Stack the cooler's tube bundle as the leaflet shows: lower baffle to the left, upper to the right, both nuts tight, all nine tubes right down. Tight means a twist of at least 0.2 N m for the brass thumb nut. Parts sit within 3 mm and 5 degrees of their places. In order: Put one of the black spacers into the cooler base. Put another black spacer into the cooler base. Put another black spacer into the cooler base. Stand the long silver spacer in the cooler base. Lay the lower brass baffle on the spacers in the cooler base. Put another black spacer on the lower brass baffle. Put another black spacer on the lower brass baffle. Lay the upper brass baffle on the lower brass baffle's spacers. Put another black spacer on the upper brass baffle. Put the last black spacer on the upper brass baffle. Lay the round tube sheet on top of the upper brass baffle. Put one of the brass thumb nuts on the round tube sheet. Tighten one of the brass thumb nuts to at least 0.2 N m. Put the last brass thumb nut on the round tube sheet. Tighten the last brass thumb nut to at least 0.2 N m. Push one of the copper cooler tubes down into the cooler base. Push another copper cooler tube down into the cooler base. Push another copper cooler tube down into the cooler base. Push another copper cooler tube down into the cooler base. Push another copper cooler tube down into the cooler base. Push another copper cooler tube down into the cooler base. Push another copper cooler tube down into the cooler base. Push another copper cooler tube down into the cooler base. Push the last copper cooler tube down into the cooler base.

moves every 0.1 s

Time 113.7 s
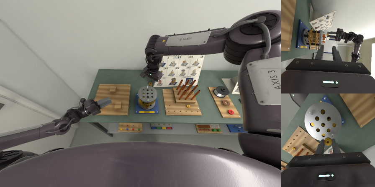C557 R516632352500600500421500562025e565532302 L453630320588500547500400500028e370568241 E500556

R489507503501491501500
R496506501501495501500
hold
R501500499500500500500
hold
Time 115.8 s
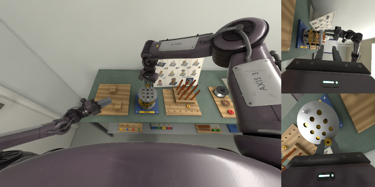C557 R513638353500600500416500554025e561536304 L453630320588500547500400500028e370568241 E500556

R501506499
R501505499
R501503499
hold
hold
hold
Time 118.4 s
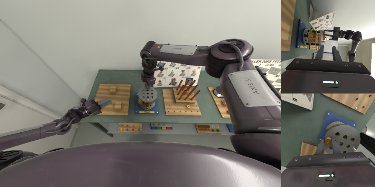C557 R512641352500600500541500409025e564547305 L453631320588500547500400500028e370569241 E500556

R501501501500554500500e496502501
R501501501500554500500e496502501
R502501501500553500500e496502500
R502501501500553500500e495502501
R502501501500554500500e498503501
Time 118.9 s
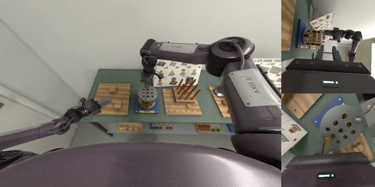C557 R512640353500600500435500424025e564547306 L453630320588500547500400500028e370568242 E500556

R502501500500554500500e498501501
R503501500500554500500e497503500
R503501500500550500510
R502501500500530500500
R502501500500510501500e498499500
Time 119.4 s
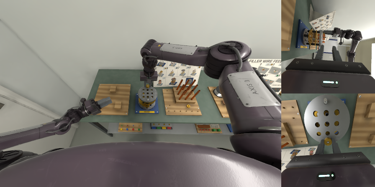C557 R513640354500600500400500499025e565549306 L453630320588500547500400500028e370568241 E500556

hold
hold
R501500499
hold
hold
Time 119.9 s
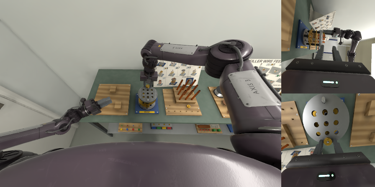C557 R513641353500600500400500503035e565548305 L453630320588500547500400500028e370568241 E500556

hold
hold
hold
hold
hold
R501499498500477500500
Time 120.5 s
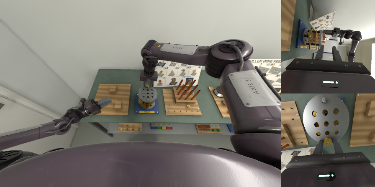C557 R513640353500600500400500503035e565548305 L453630319588500547500400500028e370568241 E500556

R501499498500454500500
R501499498500446500500
R501500498501445500500e493485499
R501499498501445500500
R501499498500446500500
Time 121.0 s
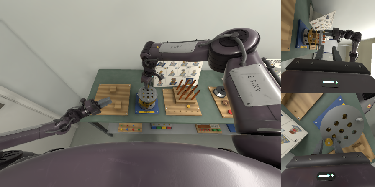C557 R513640353500600500451500413035e562541305 L453630320588500547500400500028e370568241 E500556

R501499499500446500500
R502499499500446500500
R501499498500446500500e494494499
R501499498500446500500e497499500
R501499498500445501500e498503501
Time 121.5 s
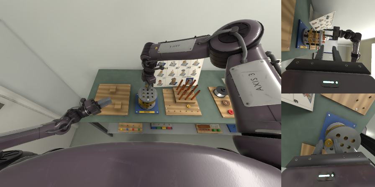C557 R513641353500600500550500413035e560537304 L453630320588500547500400500028e370568241 E500556

R501499498500445501500e498503501
R501500499501446500500e497500500
R501499499501446500500e496499500
R501499498500446500500e498501500
R502499498500446500500e497503501
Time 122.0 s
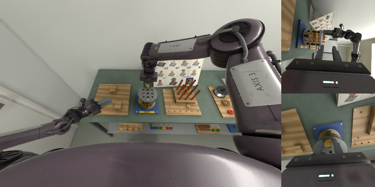C557 R513640353500600500600500500035e560536304 L453630320588500547500400500028e370568241 E500556

R502500498500445500500e498500500
R501499499500445501500e498500500
R501499499500446500500e496503501
R501499498500446500500e496503501
R501500498500446500500e497500500
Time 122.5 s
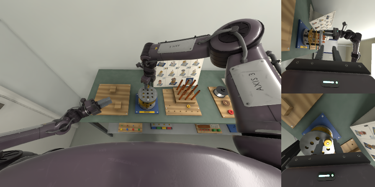C557 R513641353500600500550500587035e560536304 L453630320588500547500400500028e370568241 E500556

R501499498500446501500e498500500
R501499498500445501500e500501500
R501499499500449500500e498505501
R502499499500469500500
R501500498500490500500
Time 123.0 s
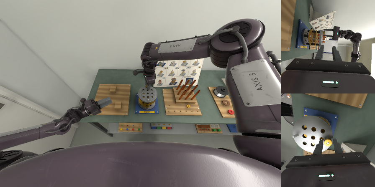C557 R513640353500600500473500596035e560536304 L453630320588500547500400500028e370568241 E500556

R501499499
R501499499500500500480
hold
hold
hold
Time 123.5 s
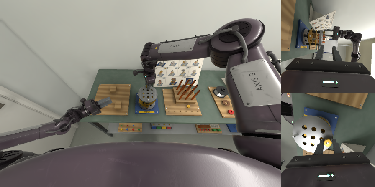C557 R513640352500600499472501596026e560536304 L453630320588500547500400500028e370568241 E500556

hold
hold
R501500499501504500500
R501500499501523500500
R501500499500544500500
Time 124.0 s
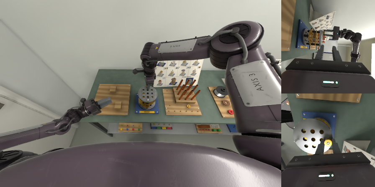C557 R513640353500600500497500600025e561537304 L453630320588500547500400500028e370568241 E500556

R501500499500553500500
R501500499501554500500
R501500499500555500500
R501500499500555500500
R501500499501554500500
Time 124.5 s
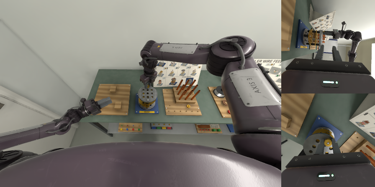C557 R513640353500600500585500553025e564545305 L453630320588500547500400500028e370568241 E500556

R501500499500554500500e500507501
R501500499500555500500e497499500
R501500499500555500500
R501500499500554500500e497501500
R501500499500554500500e495496501
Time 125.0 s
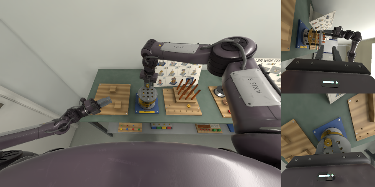C557 R513640353500600500589500453025e565546305 L453629320588500547500400500028e370567241 E500556

R501500499500554500500e497500501
R501500499500555500500e497499500
R501500499500555500500
R501500499500554500500e496503501
R501500499500554500500e495498500
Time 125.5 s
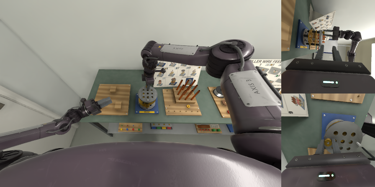C557 R513642352500600500504500400025e565549305 L453631320588500547500400500028e370569241 E500556

R501500499500555500500e496501500
R501500499499555500500e497502501
R501500499499554500500e496501501
R501500499500554500500e497501501
R501500499500554500500e495501500
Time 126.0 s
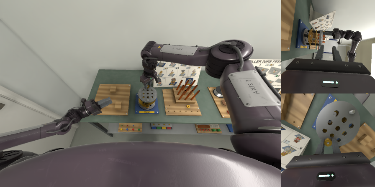C557 R513642353500600500416500446025e565548305 L453631320588500547500400500028e370569242 E500556

R501500499500555500500e498501500
R501500499500551500510
R501500499500531500500
R501500499500510500500
hold
